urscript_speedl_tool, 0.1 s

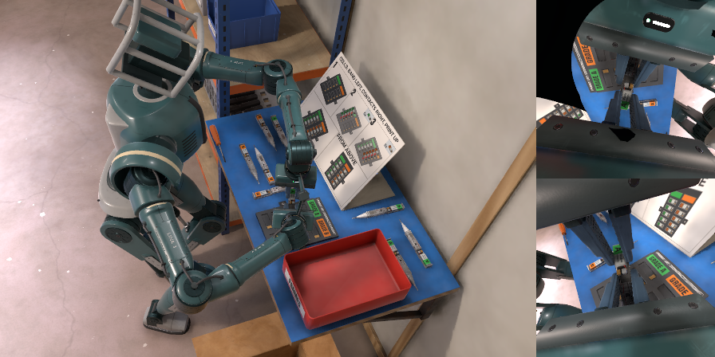R 144 1291 906, 4 59 81, 100 0 -4, 20. L 144 1256 931, 1 99 10, -100 0 4, 15. Base. Camera 1378, 5 79 62, 100 -6 0

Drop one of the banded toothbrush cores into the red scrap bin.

speedl(in_tool([-0.056, 0.015, -0.104, -0.09, -0.19, 0.02]), a=5) # right
rq_move(255) # right
speedl(in_tool([-0.003, -0.001, -0.013, 0.00, 0.00, 0.00]), a=5) # left
rq_move(255) # left
set_base([0.000, 0.000, 0.00])
